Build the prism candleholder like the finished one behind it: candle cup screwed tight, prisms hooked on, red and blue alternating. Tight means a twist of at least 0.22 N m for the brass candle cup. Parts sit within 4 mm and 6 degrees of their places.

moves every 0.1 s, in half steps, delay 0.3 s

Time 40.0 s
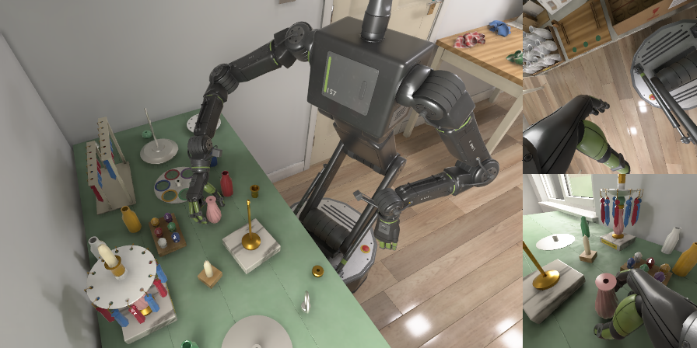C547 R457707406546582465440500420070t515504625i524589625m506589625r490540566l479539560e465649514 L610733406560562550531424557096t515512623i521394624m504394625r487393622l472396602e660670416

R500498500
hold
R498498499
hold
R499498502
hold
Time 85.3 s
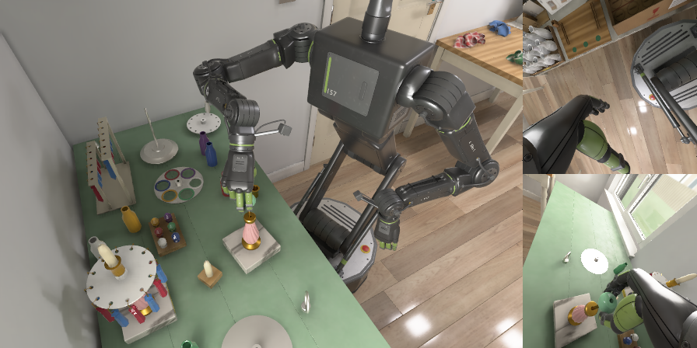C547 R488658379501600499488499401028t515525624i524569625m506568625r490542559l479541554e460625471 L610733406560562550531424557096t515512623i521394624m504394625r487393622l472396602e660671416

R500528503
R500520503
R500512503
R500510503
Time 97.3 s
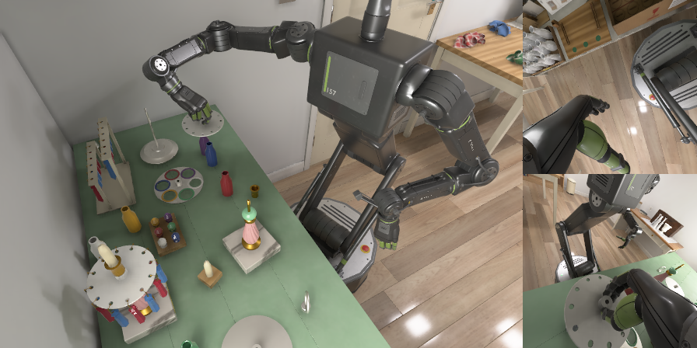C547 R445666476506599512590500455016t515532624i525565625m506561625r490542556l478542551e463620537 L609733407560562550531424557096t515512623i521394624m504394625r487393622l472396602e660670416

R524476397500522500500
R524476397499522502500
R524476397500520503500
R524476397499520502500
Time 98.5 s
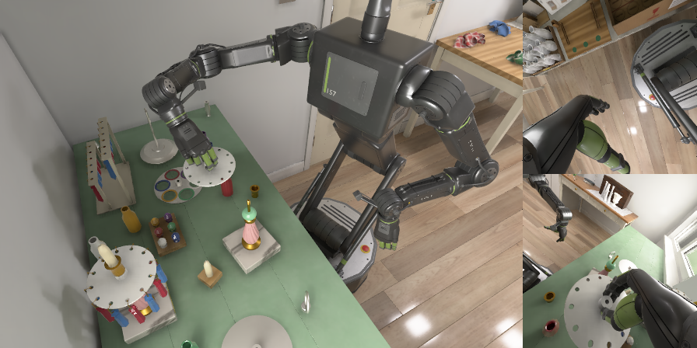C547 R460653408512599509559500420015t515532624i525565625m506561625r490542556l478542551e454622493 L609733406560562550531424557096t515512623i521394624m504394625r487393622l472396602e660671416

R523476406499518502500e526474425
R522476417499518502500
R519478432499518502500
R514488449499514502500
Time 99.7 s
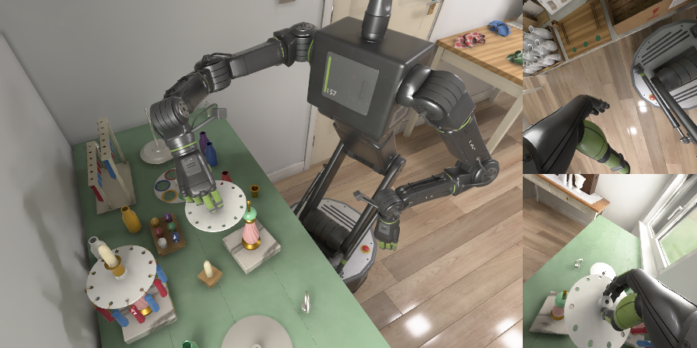C547 R469645370513599505535500406015t515532624i524565625m506561625r490543556l478542551e464614460 L610733406560562550531424557096t515512623i521394624m504394625r487393622l472396602e660670416

R500494507
hold
hold
hold
R527496514497502500500
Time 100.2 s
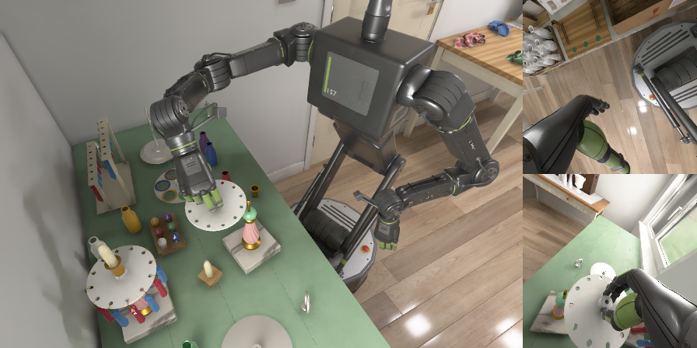C547 R469645370513599505535500407016t516532624i524565625m506561625r490543556l478542551e464614461 L610733406560562550531424557096t515512623i521394624m504394625r487393622l472396602e660670416

R551496524494504501500
R563498533494504501500
R566498532494504501500e483508537
R559500527496502499500e487502528
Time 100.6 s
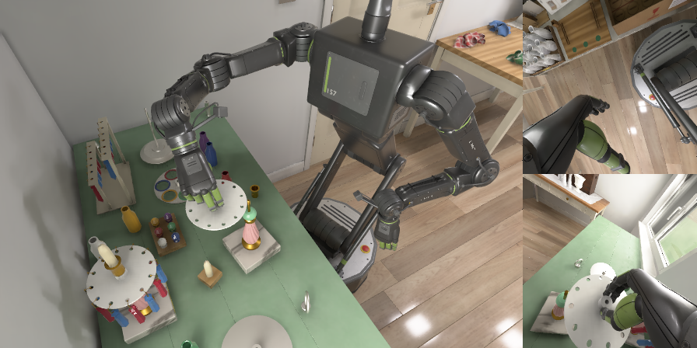C547 R471645371513599504535499406016t516532624i524565625m506561625r490543556l478542551e463615463 L610733406560562550531424557096t515512623i521394624m504394625r487393622l472396602e660670416

R548502522496502499500
R531500515
R515502510
R505502503
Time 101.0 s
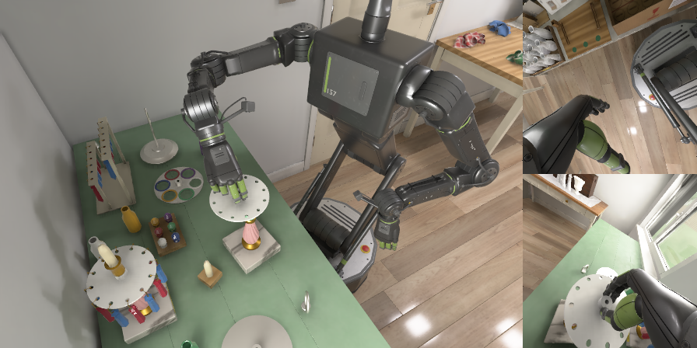C547 R484646377512599500532496406016t516532624i524565625m506561625r490543556l478542551e459617471 L610733406560562550531424557096t515512623i521394624m504394625r487393622l472396602e660670416

R502504501
R500502503
R502500504
R502502504
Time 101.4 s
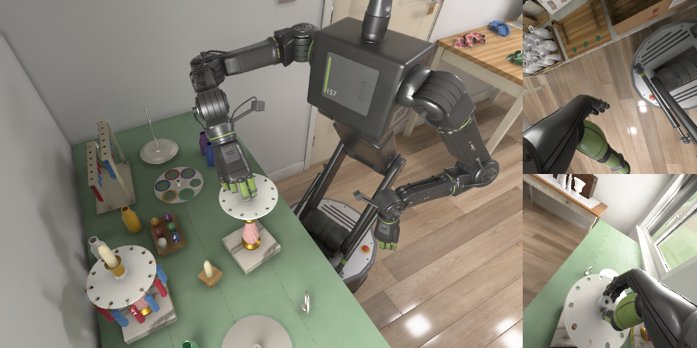C547 R488647378512599498532495405016t516532624i524565625m506561625r490543556l478542551e459618473 L610733406560562550531424557096t515512623i521394624m504394625r487393622l472396602e660670416

R500502503
R500500503
hold
hold
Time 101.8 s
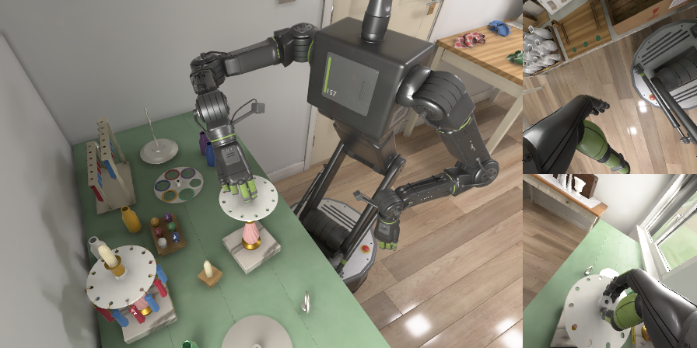C547 R488649378512599498532495405016t516532624i524565625m506561625r490543556l478542551e459619473 L610733406560562550531424557096t515512623i521394624m504394625r487393622l472396602e660670416

Rt502525490m500489494
R500498503
R500508503
R502520501
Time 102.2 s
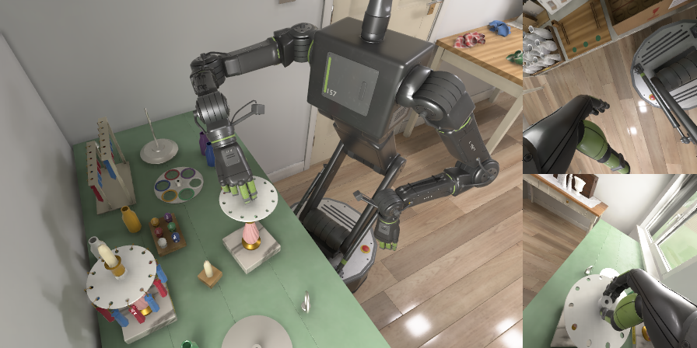C547 R488650378512599499532495405016t516532624i524565625m506561625r490543556l478542551e459619473 L610733406560562550531424557096t515512623i521394624m504394625r487393622l472396602e660670416

R502528501498502499500
R500530503
R502524504
R502516501
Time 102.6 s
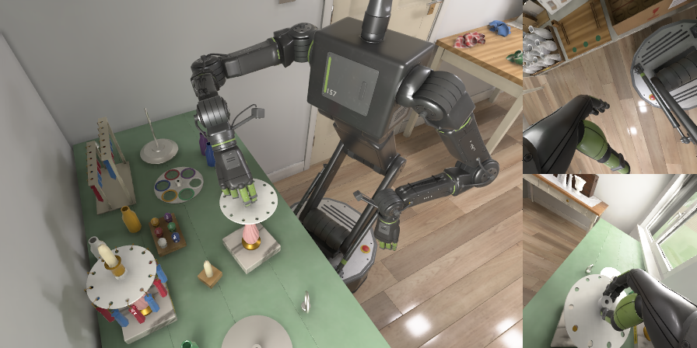C547 R488653378512599498532495405016t516532624i524564625m507561625r490543556l478542551e459621473 L610733406560562550531424557096t515512623i521394624m504394625r487393622l472396602e660670416

R502508501
R502506504
R502502504
hold
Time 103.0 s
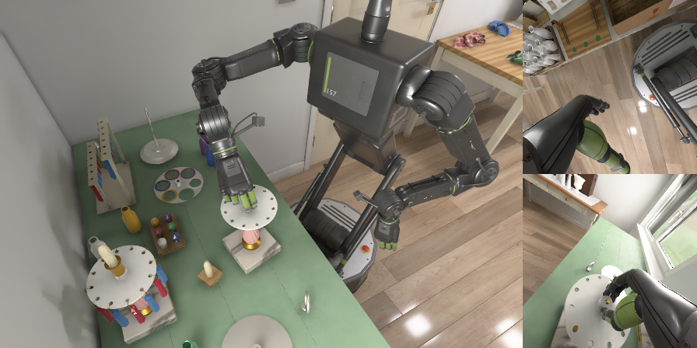C547 R488659378512599498531494405016t515532624i524564625m507561625r490543556l478542551e459624474 L610733406560562550531424557096t515512623i521394624m504394625r487393622l472396602e660670416

hold
R502502501t502513496i498492498m499494498
Rt501500500i500499500m500499500
R500502503t500498500i500502500m500502500
Rt500496500i500504500m501504500
R500502503t500490500i500511500m500512500r500499502l500499501
Rt500486500i500512500m500515500r500500504l501498505
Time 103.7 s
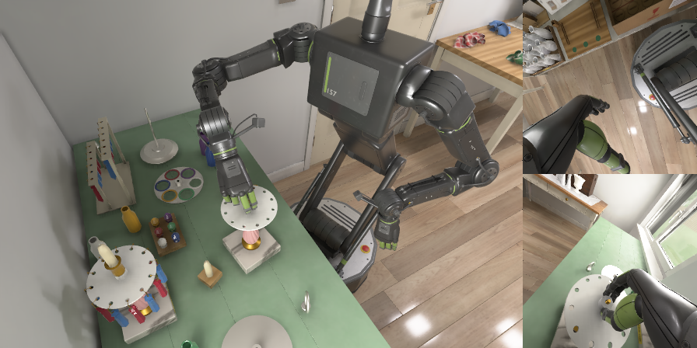C547 R488659378513599498531494405017t515531624i524565626m506562625r490543556l478542551e459625474 L610733406560562550531424557096t515512623i521394624m504394625r487393622l472396602e660670416

Rt500486500i500506500m499510500r500499504l500499503
Rt500489500m500503500r500497504l501498504
Rt500492500m500499500r500498504l501498503
Rm500499500r500499505
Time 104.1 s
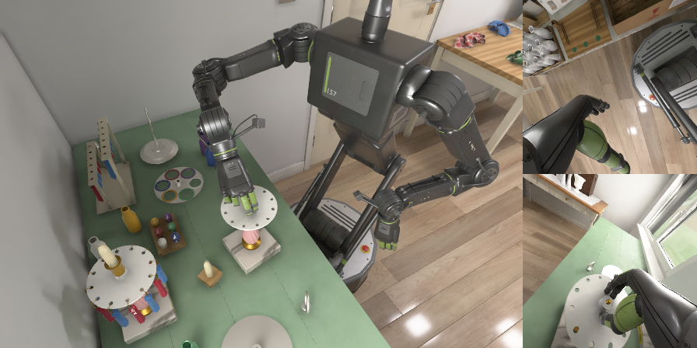C547 R488660378513599498531494405035t515523624i524574626m507572625r490542558l478541553e459625474 L610733406560562550531424557096t515512623i521394624m504394625r487393622l472396602e660670416

R499496502t500498501l500500502
R500488503t500506500i499497499m500498499l500501502
R502478501t501516499i499494499m500494499r500500499l500501500
R502470501t502524496i499490498m499491498r500500497l501501498
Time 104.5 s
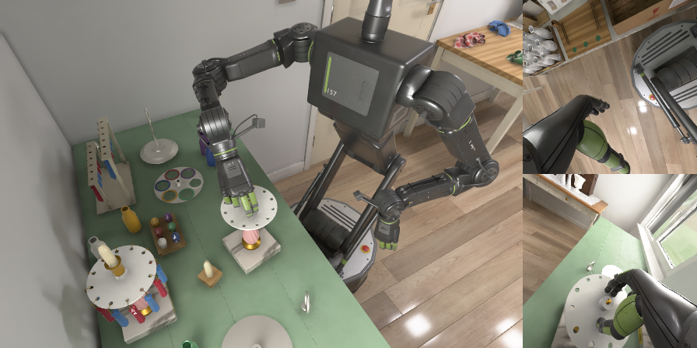C547 R488660378513599498531494405047t515513624i524575626m507576625r490540563l479538557e459625474 L610733406560562550531424557096t515512623i521394624m504394625r487393622l472396602e660670416

R500464503t500500501i500503501m500502501r500500501l500500501
R499462502t499492501e497474498
R499470502r500500502l500500502
Ri500502500
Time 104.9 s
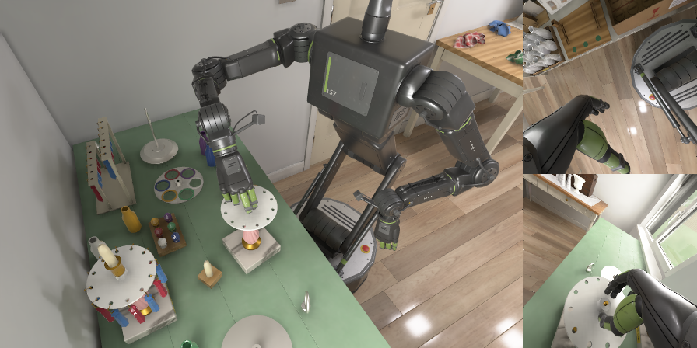C547 R488656378513599498531494405029t516526623i523570625m506570624r490540564l479539558e459623474 L610733406560562550531424557096t515512623i521394624m504394625r487393622l472396602e660670416

R502496501
R502498501
hold
hold
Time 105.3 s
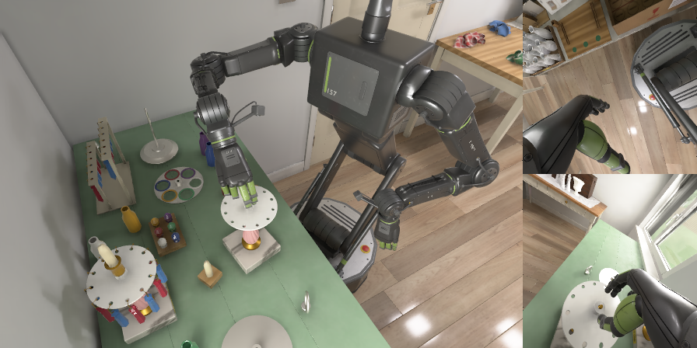C547 R488650378513599498531494405041t515519624i523575626m507575625r490540566l478539559e458619474 L610733406560562550531424557096t515512623i521394624m504394625r487393622l472396602e660670416

R497498522500496503500t500498500i500502500m500502500
R493498541500492503500
R493500561499488504500
R498504575501484506500
R503512588501480506500
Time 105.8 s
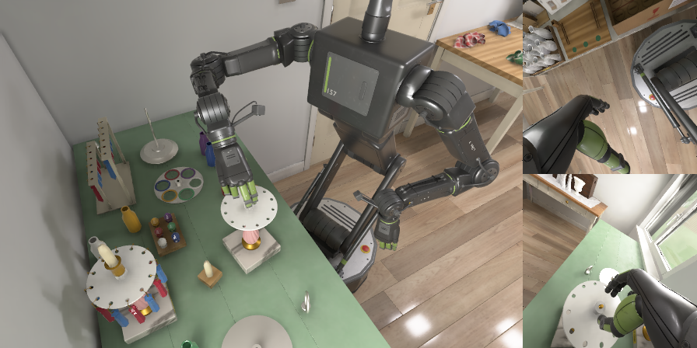C547 R488650380512599498532495405042t515518624i523576626m507576625r490540566l479539559e458619475 L610733406560562550531424557096t515512623i521394624m504394625r487393622l472396602e660670416

R506520595500478507500
R507530596500480507500
R509542595501482506500
R507556586502484504500
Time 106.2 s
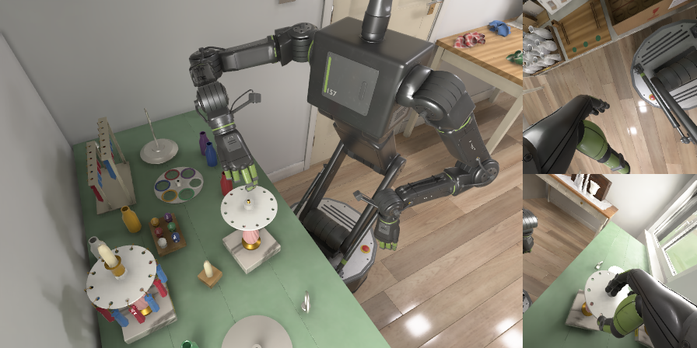C547 R488652395508600499543496410045t515517624i523577626m507577625r490540566l479539559e455621487 L610733406560562550531424557096t515512623i521394624m504394625r487393622l472396602e660670416

R507566576500486503500
R505576565500488503500e510514566
R504584552500492503500
R503588541500496503500
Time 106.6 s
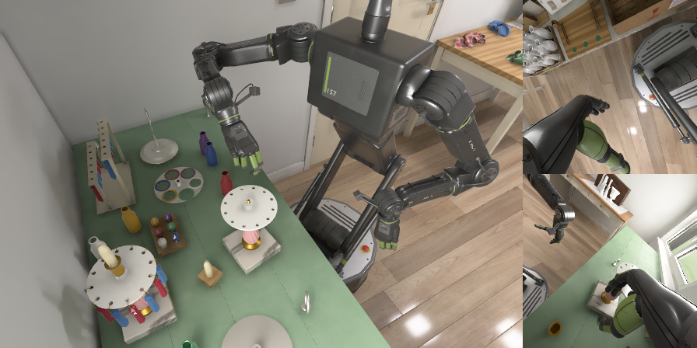C547 R489661415503600500555499417045t515517624i523577626m507577625r490540566l479539559e455625505 L610733407560562550531424557096t515512623i521394624m504394625r487393622l472396602e660670416

R502586528500496500500
R502578518500498500500
R500566510
R501552506
